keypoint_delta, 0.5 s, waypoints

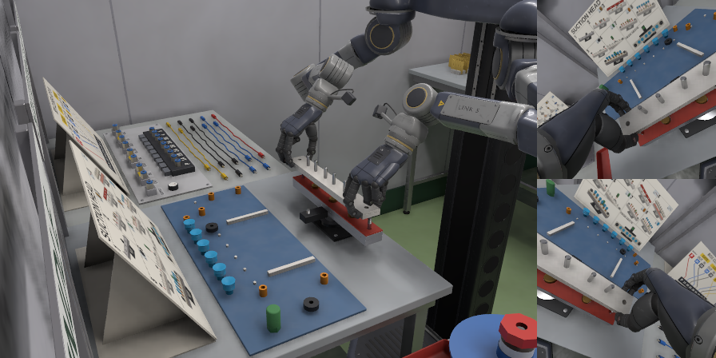R 60 510 1134, -1 100 -1, -90 -1 -43, 39, tips 15 19 124, 24 73 125, 6 73 125, -10 42 56, -22 42 51. L 185 510 878, -1 100 0, 90 0 43, 39, tips 16 -19 124, 24 -73 125, 6 -73 125, -10 -43 56, -22 -42 51. Base. Camera 625, -2 45 90, 100 3 0

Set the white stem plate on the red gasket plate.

R510507504488499496515501508t501520496i499489498m499490497r500500500l501500500 L509507505489499494516500506t502479496i499511498m500510497r500500500l501500500
